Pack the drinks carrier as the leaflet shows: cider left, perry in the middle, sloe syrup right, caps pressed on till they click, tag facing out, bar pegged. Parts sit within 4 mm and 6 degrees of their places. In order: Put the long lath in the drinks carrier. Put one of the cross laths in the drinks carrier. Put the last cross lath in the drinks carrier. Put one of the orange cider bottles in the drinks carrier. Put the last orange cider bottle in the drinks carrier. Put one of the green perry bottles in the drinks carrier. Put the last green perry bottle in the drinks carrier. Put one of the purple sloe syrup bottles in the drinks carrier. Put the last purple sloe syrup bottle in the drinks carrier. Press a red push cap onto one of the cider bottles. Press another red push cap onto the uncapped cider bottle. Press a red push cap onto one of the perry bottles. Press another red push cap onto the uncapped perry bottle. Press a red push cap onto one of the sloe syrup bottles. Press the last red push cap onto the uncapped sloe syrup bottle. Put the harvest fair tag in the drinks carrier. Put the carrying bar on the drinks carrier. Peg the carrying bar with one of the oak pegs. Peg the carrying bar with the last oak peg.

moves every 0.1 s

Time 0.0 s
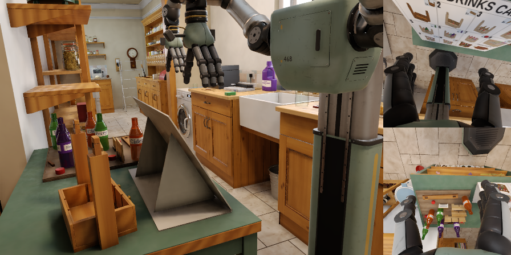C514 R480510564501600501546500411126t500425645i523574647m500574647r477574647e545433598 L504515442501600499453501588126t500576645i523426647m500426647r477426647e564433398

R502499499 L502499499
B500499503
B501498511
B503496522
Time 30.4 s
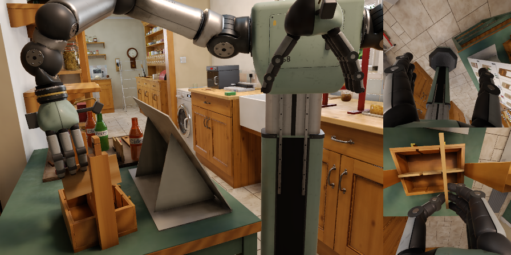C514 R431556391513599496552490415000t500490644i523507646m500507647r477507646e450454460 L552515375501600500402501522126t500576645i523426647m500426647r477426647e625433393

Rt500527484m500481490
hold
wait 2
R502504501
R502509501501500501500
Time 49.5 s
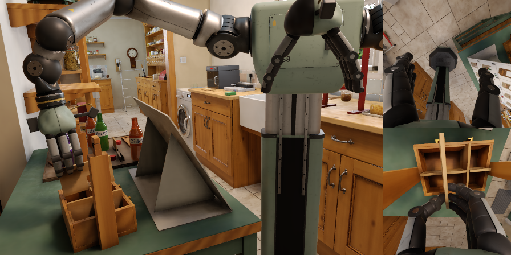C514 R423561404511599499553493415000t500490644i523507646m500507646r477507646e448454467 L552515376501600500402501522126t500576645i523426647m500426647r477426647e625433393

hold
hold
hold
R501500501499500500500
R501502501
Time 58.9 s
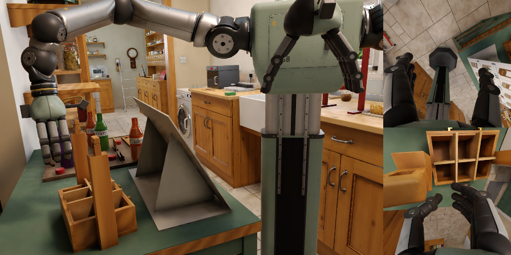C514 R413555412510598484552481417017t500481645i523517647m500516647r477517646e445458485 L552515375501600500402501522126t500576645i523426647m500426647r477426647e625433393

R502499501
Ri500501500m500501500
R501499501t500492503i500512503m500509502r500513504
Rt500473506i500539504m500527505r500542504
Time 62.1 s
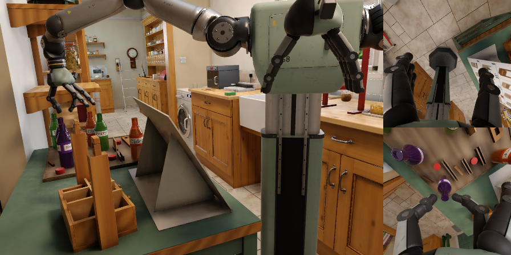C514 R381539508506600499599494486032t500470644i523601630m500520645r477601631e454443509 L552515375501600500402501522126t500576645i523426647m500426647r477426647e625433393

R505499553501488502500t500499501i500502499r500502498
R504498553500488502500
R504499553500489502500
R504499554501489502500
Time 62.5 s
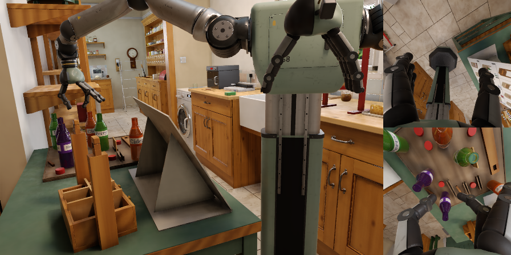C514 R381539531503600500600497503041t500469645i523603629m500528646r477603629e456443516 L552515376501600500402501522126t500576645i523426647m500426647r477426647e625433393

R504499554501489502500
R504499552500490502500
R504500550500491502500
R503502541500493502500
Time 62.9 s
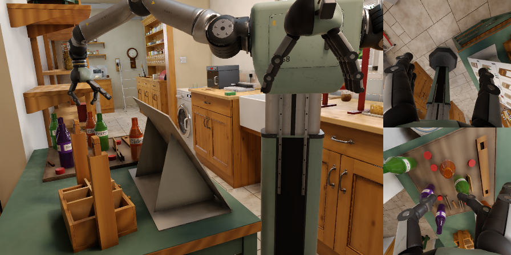C514 R381539554501600500598499518041t500469645i523602629m500528646r477603629e457447522 L552515376501600500402501522126t500576645i523426647m500426647r477426647e625433393

R503505531500495501500
R502512518500497501500
R502516507
R501511501
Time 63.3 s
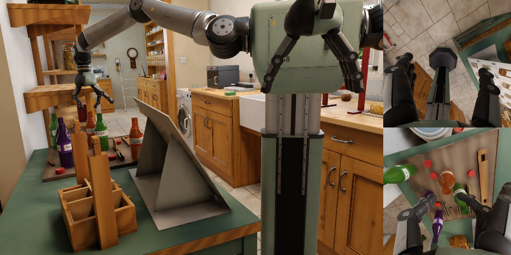C514 R382545560500600500598500522041t500469645i523602629m500528646r477603629e457453526 L552515375501600500402501522126t500576645i523426647m500426647r477426647e625433393

R502503501
R502499501
hold
hold
hold
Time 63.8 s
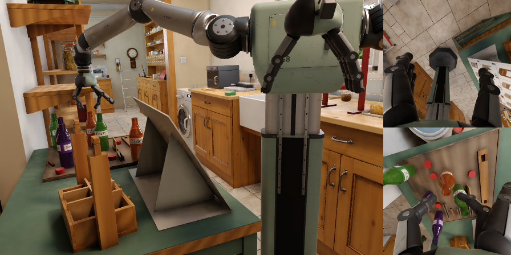C514 R382545560500600500598500522041t500469645i523602629m500528646r477603629e456453526 L552515376501600500402501522126t500576645i523426647m500426647r477426647e625433393

hold
hold
R501504501t500504500m500497500
R501510501t500505500m500495500
R501514501t500505500
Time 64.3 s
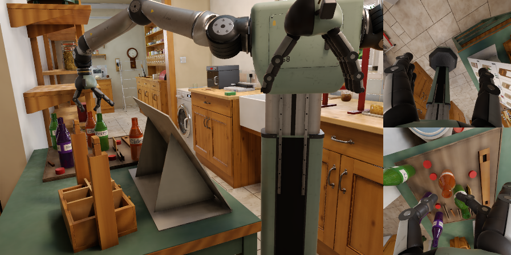C514 R381549560500600500598500522035t500473645i523602629m500525646r477603629e456454526 L552515375501600500402501522126t500576645i523426647m500426647r477426647e625433393

R501515501t500505500m500495500
R501513501t500505500m500496500
R502509501t500505500m500496500
R502504500t500505500m500496500
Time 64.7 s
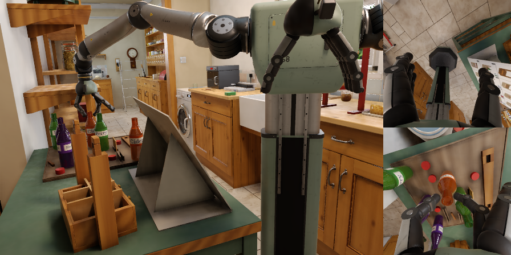C514 R381554560500600500598500522024t500478645i523602629m500520646r477603629e455458527 L552515376501600500402501522126t500576645i523426647m500426647r477426647e625433393

Rt500505500m500496500
Rt500505500m500496500
R502499501t500502500m500501500
Rt500506497i500499501m500490496r500498502
Rt500513494i500496503m500479491r500494505
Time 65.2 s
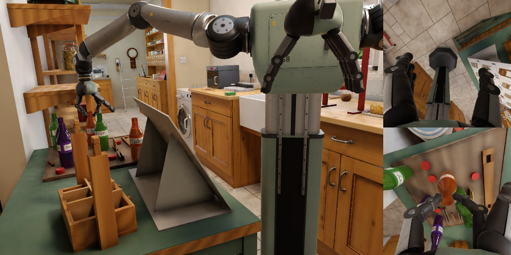C514 R381554560500600500598500522018t500481645i523602630m500518646r477602630e455458527 L552515375501600500402501522126t500576645i523426647m500426647r477426647e625433393

Rt500518492i500493506m500472487r500494505
Ri500494505r500494505
Rt500518493i500494505r500494505
Ri500494505r500494505
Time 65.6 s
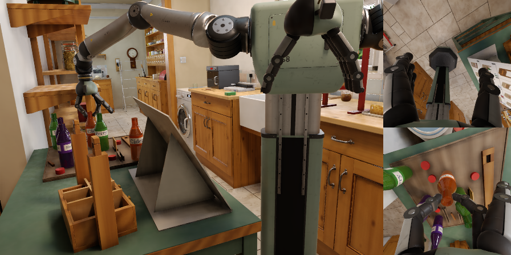C514 R381554560500600500598500522016t500482644i523595636m500516646r477595636e455458527 L552515375501600500402501522126t500576645i523426647m500426647r477426647e625433393

Ri500494504r500493505
R501495501
R502490501i500496502
R502484501i500495503r500496502
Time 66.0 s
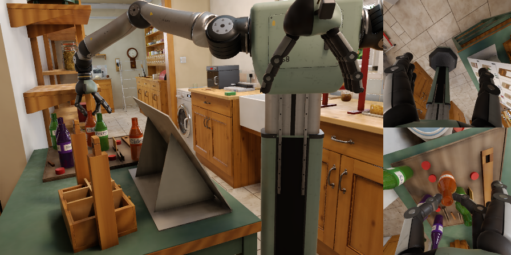C514 R381552560500600500598500522016t500482644i523588640m500517646r477588640e455457527 L552515376501600500402501522126t500576645i523426647m500426647r477426647e625433393

R502482500i500494503r500496502
R502483501i500494503r500496502
R502487501r500495502
R502492501i500496502r500495502
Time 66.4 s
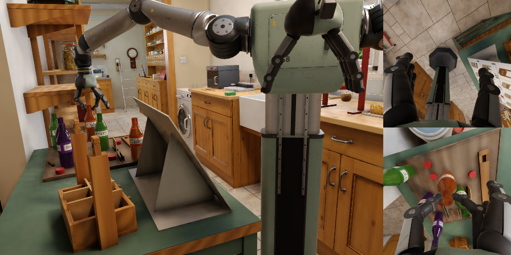C514 R381547560500600500598500522016t500482644i523582643m500517646r477582643e456454526 L552515375501600500402501522126t500576645i523426647m500426647r477426647e625433393

Ri500496502r500495502
hold
hold
R502484500500499500500
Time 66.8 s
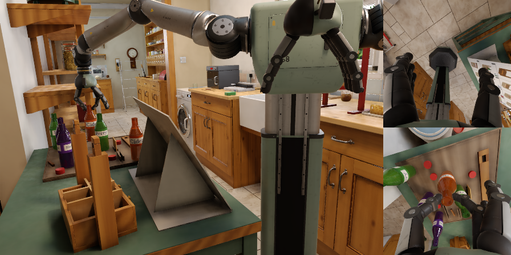C514 R381546560500600500598500522016t500482644i523579645m500517646r477579644e456454526 L552515376501600500402501522126t500576645i523426647m500426647r477426647e625433393

R502468500500498500500
R502454501500497500500
R503448501500497500500
R502444501500497500500
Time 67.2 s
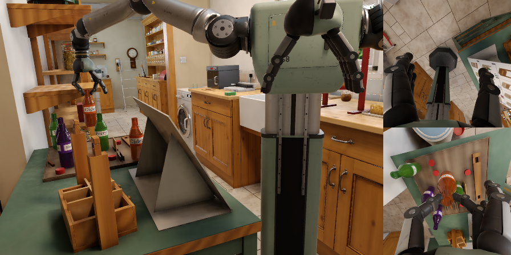C514 R381527560500600500597500526016t500482644i523579645m500517646r477579644e459445523 L552515375501600500402501522126t500576645i523426647m500426647r477426647e625433393

R502445499500497500500
R504450493500496500500
R508457485500496500500
R514470473499497500500
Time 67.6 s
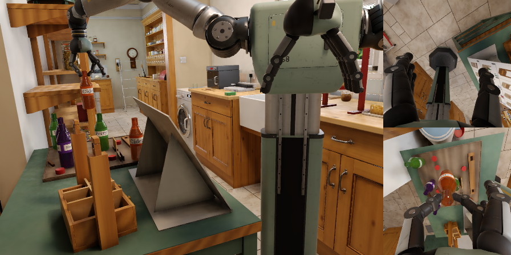C514 R383507555500600501595500531016t500482644i523579645m500517646r477579644e462436518 L552515376501600500402501522126t500576645i523426647m500426647r477426647e625433393

R518482462499497500500
R520495455500496499500
R521501452500496499500
R521505451500496500500
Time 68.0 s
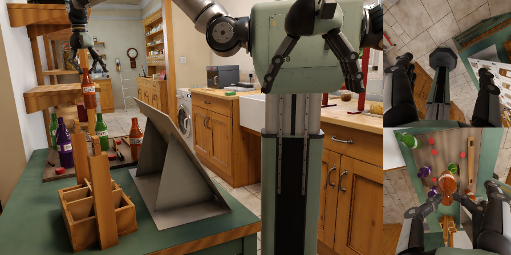C514 R392506536501600501593499536016t500482644i523579645m500517646r477579644e472422512 L552515375501600500402501522126t500576645i523426647m500426647r477426647e625433393

R521505451499495500500e518484496
R521505450499495500500e514495511
R521504451499496500500e509503521
R522503452500496499500e505506520
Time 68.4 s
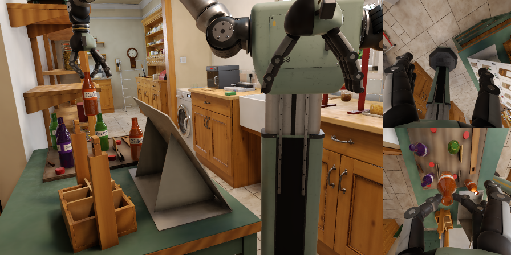C514 R401510514500600501590500543016t500482644i523579645m500517646r477579644e480418517 L552515375501600500402501522126t500576645i523426647m500426647r477426647e625433393

R522503451500495499500e501506514
R521504450500495499500e496509512
R521505450499496499500e491515514
R521505451499496500500e486519513
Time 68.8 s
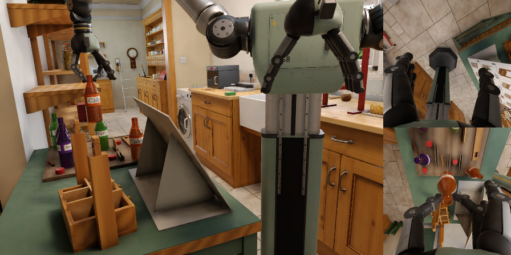C514 R411513492501600501587499549016t500482644i523579645m500517646r477579644e479422524 L552515375501600500402501522126t500576645i523426647m500426647r477426647e625433393

R521504452500495500500e485514503
R521504452500495499500e486507493
R522505451500496499500e486504487
R522505450499496500500
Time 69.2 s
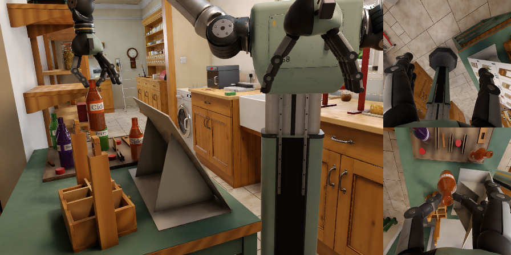C514 R420515471501600502584498555016t500482644i523579645m500517646r477579644e473426523 L552515375501600500402501522126t500576645i523426647m500426647r477426647e625433393

R521505451499495500500
R521505451499495499500
R521505452500496499500
R521504451500496500500
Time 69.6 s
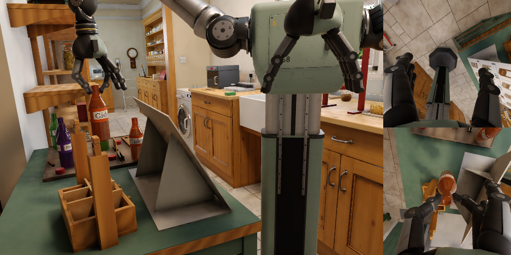C514 R429519449501600502580498560016t500482644i523579645m500517646r477579644e467428513 L552515376501600500402501522126t500576645i523426647m500426647r477426647e625433393

R522504451499496500500
R521505451499496500500
R519505451499496500500
R515505450499496499500
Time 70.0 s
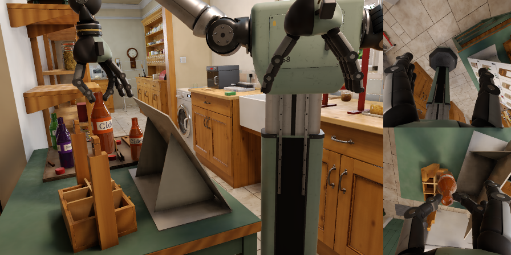C514 R438522427501600502576498565016t500482644i523579645m500517646r477579644e461429498 L552515375501600500402501522126t500576645i523426647m500426647r477426647e625433393

R511504449499496499500
R505504449500496500500
R500504448499496500500
R496504448499497500500
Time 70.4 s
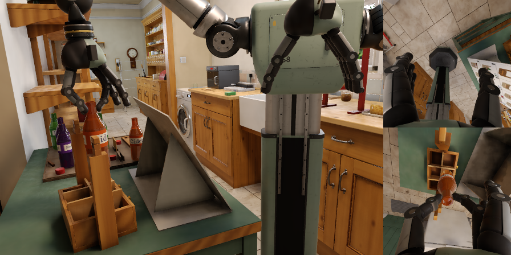C514 R440525404502600502572497569016t500482644i523579645m500517646r477579644e461429476 L552515375501600500402501522126t500576645i523426647m500426647r477426647e625433393

R493504451499497501500e503511447
R493505459499497501500e500517456
R494508469499498500500e498519466
R497512484e496516479
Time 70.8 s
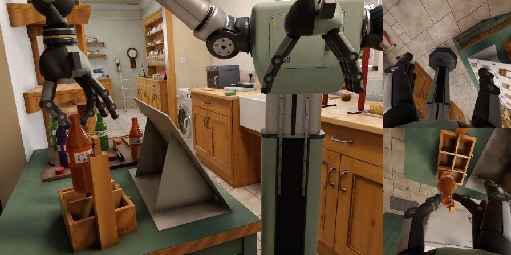C514 R437530387502600503569497572016t500483644i523579645m500517646r477579644e463435457 L552515375501600500402501522126t500576645i523426647m500426647r477426647e625433393

R499515495
R501509500
R502501501
hold
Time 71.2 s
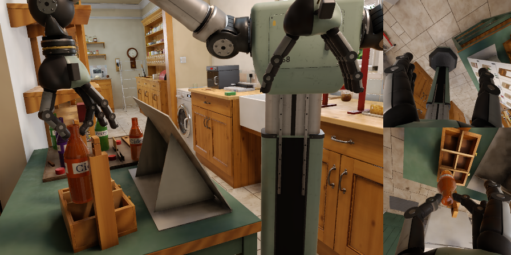C514 R437534386502600502569497572016t500483644i523579645m500517646r477579644e461438455 L552515376501600500403501522126t500576645i523426647m500426647r477426647e625433393

hold
hold
hold
hold
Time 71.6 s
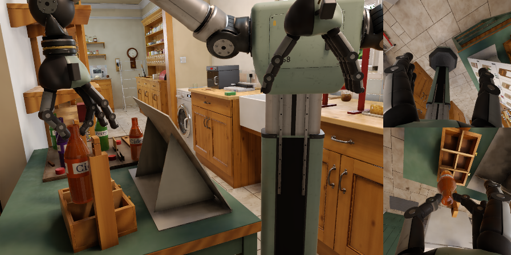C514 R437534386502600502569497572016t500483644i523579645m500517646r477579644e461438455 L552515375501600500402501522126t500576645i523426647m500426647r477426647e625433393

R499503501
R498509501
R499513501
R501513501
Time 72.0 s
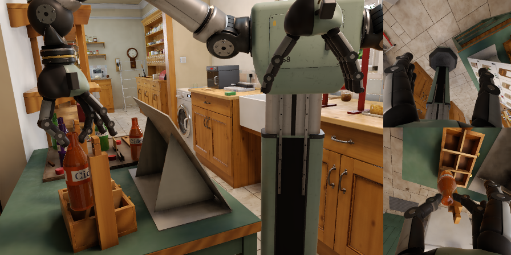C514 R436539386502600502569497572016t500483644i523579645m500517646r477579644e460440454 L552515375501600500402501522126t500576645i523426647m500426647r477426647e625433393

R502508501
hold
R502497501
hold
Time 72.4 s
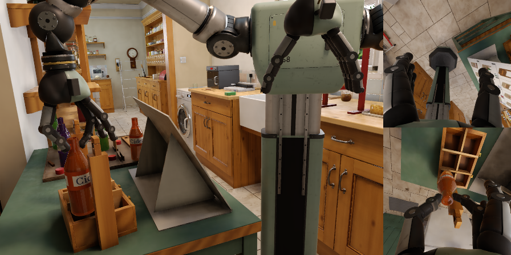C514 R436540386502600502569497572016t500483644i523579645m500517646r477579644e459441454 L552515375501600500402501522126t500576645i523426647m500426647r477426647e625433393

R502499501
R502508501
R502517501
R502522501
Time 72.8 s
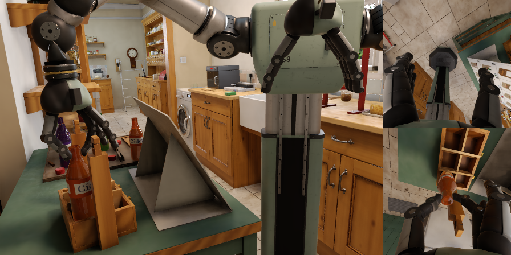C514 R436546386502600502569497572016t500483644i523579645m500517646r477579644e459443453 L552515375501600500402501522126t500576645i523426647m500426647r477426647e625433393

R502523501
R502520501
R502516501
R502507501
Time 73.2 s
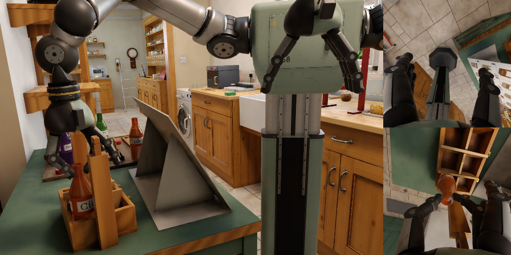C514 R437555386502600502569497572016t500483644i523579645m500517646r477579644e457448451 L552515375501600500402501522126t500576645i523426647m500426647r477426647e625433393

hold
R500500502
hold
R501501502t500513495i500499500m500479492r500499501
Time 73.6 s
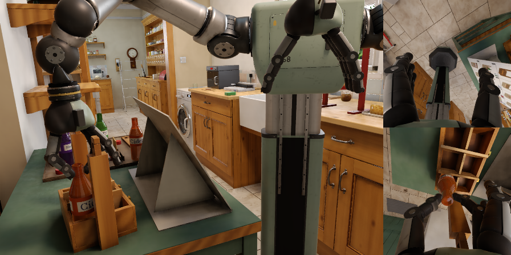C514 R437555386502600502569498572016t500483644i523579645m500517646r477579644e457448451 L552515375501600500402501522126t500576645i523426647m500426647r477426647e625433393

R501500502t500504499m500493498r500499500
Rt500499500i500501500m500500501r500500499
R501499501i500501500m500501500r500501500
R501499501t500499500r500501500
Rt500499500m500500499
R501498502t500497499m500502499
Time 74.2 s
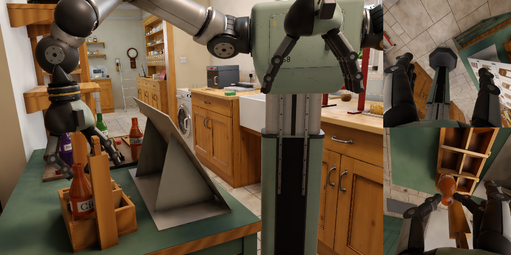C514 R437555386502600502569497572021t500480645i523579645m500519646r477579644e457448451 L552515375501600500402501522126t500576645i523426647m500426647r477426647e625433393

Rt500492500i500508496m500507500r500508496
Rt500491500i500514492m500508500r500514492
Rt500494500i500514492m500505500r500514492
Rt500497500i500512492m500502500r500513491
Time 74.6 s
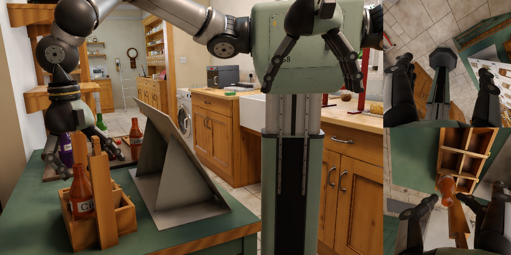C514 R436555386502600502569497572035t500473645i523593637m500526646r477592637e457448451 L552515376501600500402501522126t500576645i523426647m500426647r477426647e625433393

R501496500i500509493r500511492
R501487502
R500479505i500506494r500505496
R496481513i500507494
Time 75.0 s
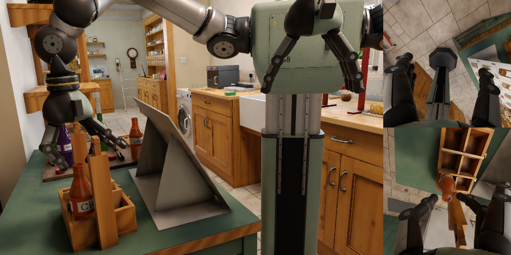C514 R436549387502600502569498572036t500472645i523597634m500526646r477602630e457445453 L552515375501600500402501522126t500576645i523426647m500426647r477426647e625433393

R492488522i500506495
R489495526
R490498524
R495500515
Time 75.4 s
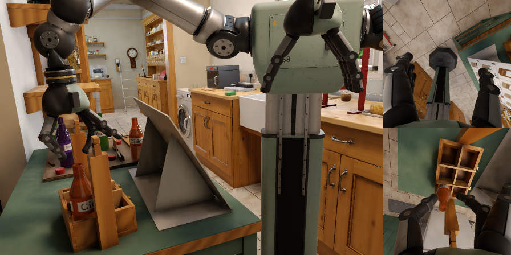C514 R431548397502600502569498572036t500472645i523603629m500526646r477602630e455444462 L552515376501600500402501522126t500576645i523426647m500426647r477426647e625433393

hold
hold
R502498500
B500501499
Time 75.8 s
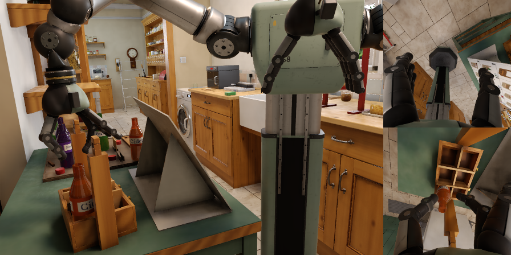C514 R431548397502600502569497572036t500472645i523603629m500526646r477602630e454444462 L553515375501600500402501522126t500576645i523426647m500426647r477426647e625433393

B499510492
B497523479
B495533470
B495533471
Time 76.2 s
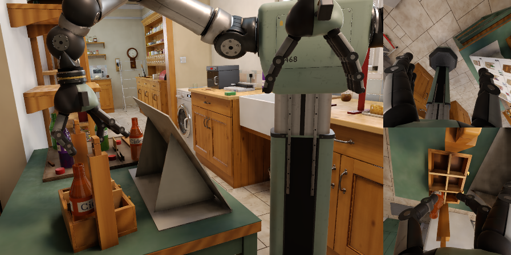C514 R435548407502600502574497567036t500472645i523603629m500526646r477602630e462444469 L555515377501600500404501529126t500576645i523426647m500426647r477426647e628433390

B497522482
hold
hold
hold
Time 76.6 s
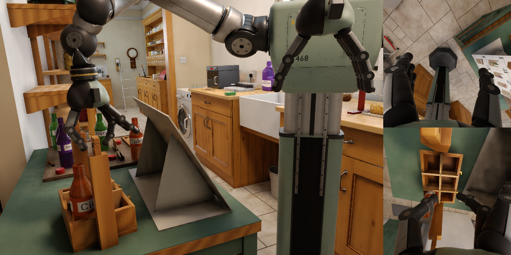C514 R437548409502600502575497566036t500472645i523603629m500526646r477602630e467444472 L557515377501600500405501531126t500576645i523426647m500426647r477426647e630433389

hold
hold
hold
hold
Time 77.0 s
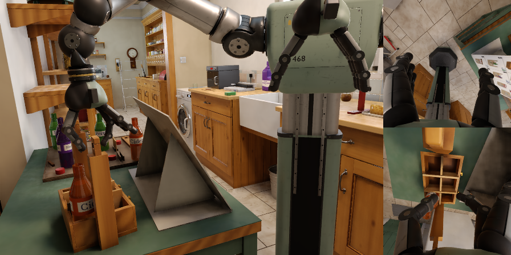C514 R438547410502600502575498566036t500472645i523603629m500526646r477602630e466444473 L557515378501600500405501530126t500576645i523426647m500426647r477426647e630433388

hold
hold
hold
R502485501500501500500t500497500m500502500 L502499501
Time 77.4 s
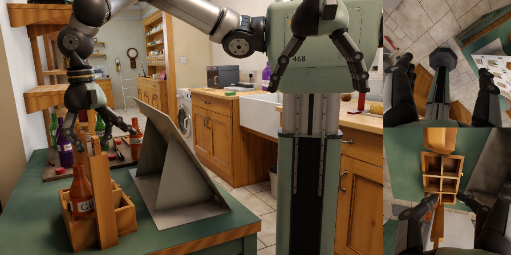C514 R437547410502600502576497565036t500472645i523603629m500526646r477602630e466444472 L556515377501600500405501531126t500576645i523426647m500426647r477426647e630433389

R504470503500502500500
R505461510500503501500
R504460519500504501500
R503468531500505500500
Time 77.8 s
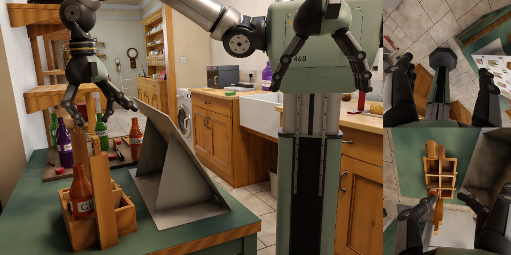C514 R438531415501600501579498561040t500470645i523603629m500528646r477602630e469437479 L557515377501600500405501530126t500576645i523426647m500426647r477426647e630433388

R504478543500505500500
R505487549500506500500e503497544
R505492551500506500500e507496543
R506494552501506500500e511492540
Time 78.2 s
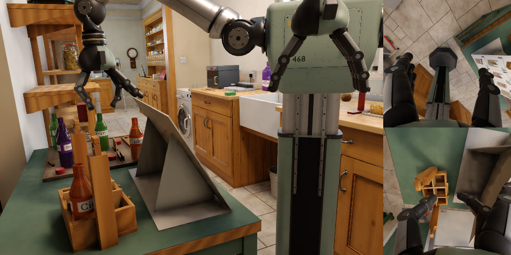C514 R438527436501600500584499554041t500470645i523603629m500528646r477602630e470435500 L556515378501600500405501531126t500576645i523426647m500426647r477426647e630433389

R507495551501506500500e515490538
R507495551501506500500e517494538
R506495552501506500500e518498539
R505495553501507500500e520498537
